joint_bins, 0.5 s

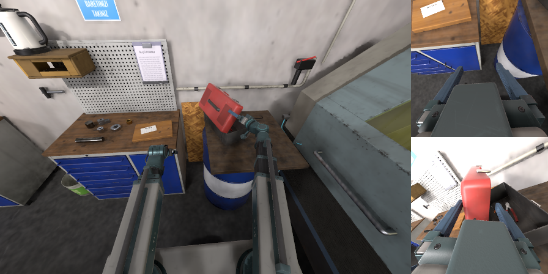R joints 18 70 72 79 -40 -45, 787 -250 262, 92 36 -13, 22 -78 -59, 78. L joints 0 4 16 0 -50 0, 624 169 110, 64 0 -77, 0 -100 0, 80. Torso joints 724. Camera 45 -7 760, 73 -6 -68, -8 -100 0

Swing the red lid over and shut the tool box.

141 143 143 103 112 213 248 128 128 128 128 128 128 255 128
